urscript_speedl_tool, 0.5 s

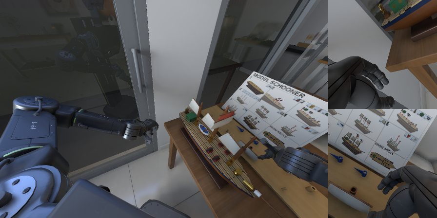R 448 484 209, -7 96 25, 92 -4 40, 40, tips 13 13 105, 20 65 105, 6 66 105, -8 34 56, -18 33 50. L -59 532 369, 9 98 15, -50 17 -85, 21, tips 13 -23 105, 19 -57 105, 5 -56 105, -8 -34 55, -18 -32 50. Base. Camera 1315, 0 69 72, 100 0 0

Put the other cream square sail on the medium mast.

speedl(in_tool([0.013, 0.001, 0.076, -0.01, 0.01, -0.02]), a=5) # right
rq_move(128) # right
set_thumb([0.000, 0.000, 0.000]) # right
set_index([0.000, 0.000, 0.000]) # right
set_middle([0.000, 0.000, 0.000]) # right
set_ring([0.000, 0.000, 0.000]) # right
set_little([0.000, 0.000, 0.000]) # right
speedl(in_tool([0.000, 0.000, 0.000, 0.00, 0.00, 0.00]), a=5) # left
rq_move(188) # left
set_thumb([0.000, 0.000, 0.000]) # left
set_index([0.000, 0.000, 0.000]) # left
set_middle([0.000, 0.000, 0.000]) # left
set_ring([0.000, 0.000, 0.000]) # left
set_little([0.000, 0.000, 0.000]) # left
set_base([0.000, 0.000, 0.000])
